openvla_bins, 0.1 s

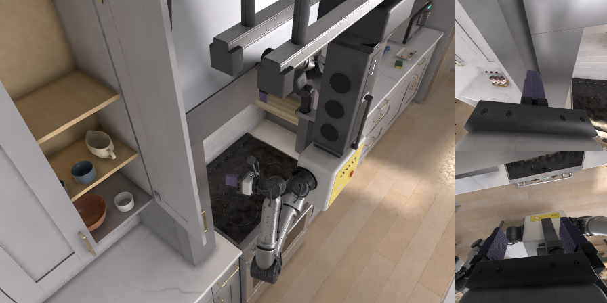R 191 -255 1567, 4 70 71, 65 -56 52, 94. L 6 105 1325, -91 -13 40, 42 -30 86, 0. Base. Camera 1892, -4 -70 -71

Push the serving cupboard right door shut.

128 128 128 128 128 128 255 120 125 131 130 120 124 0 128 128 128
